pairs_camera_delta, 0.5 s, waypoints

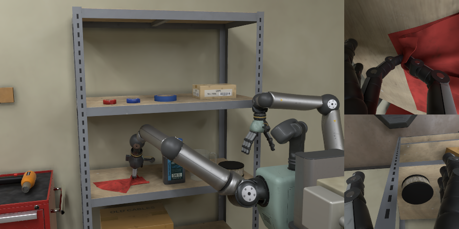R 425 169 1730, 2 99 15, -96 6 -27, 126, tips 0 -75 145, 23 74 147, 0 74 147, -23 74 147. L -196 322 1881, -10 81 58, -7 58 -81, 0, tips 0 11 142, 23 -77 145, 0 -1 147, -23 -77 145. Camera 623, -1 -99 -15

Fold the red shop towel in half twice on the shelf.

R: position x=+0 y=+0 z=+0 rotation rx=+0.0 ry=+0.0 rz=+0.1 | L: position x=+6 y=+0 z=-1 thumb thumb_x=+0 thumb_y=-20 thumb_z=-10 index index_x=+0 index_y=-1 index_z=+0 middle middle_x=+0 middle_y=+35 middle_z=-27 ring ring_x=+0 ring_y=+0 ring_z=+0
